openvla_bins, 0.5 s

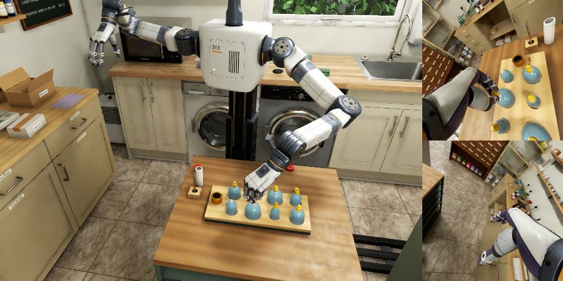R -419 -335 1214, 2 83 55, -42 51 -75, 96, tips 15 -12 123, 21 106 124, 4 106 125, -13 107 122, -28 104 102. L 146 192 996, 2 83 56, 93 -22 30, 7, tips 15 -36 124, 24 -59 125, 5 -56 125, -10 -41 57, -22 -41 51. Base. Camera 818, -2 -83 -55

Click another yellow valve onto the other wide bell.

128 128 128 128 128 128 255 128 128 128 128 128 128 128 128 128 128 128 128 128 128 128 128 137 134 128 128 128 0 128 128 128 128 128 128 128 128 128 128 127 127 128 128 128 128 128 128
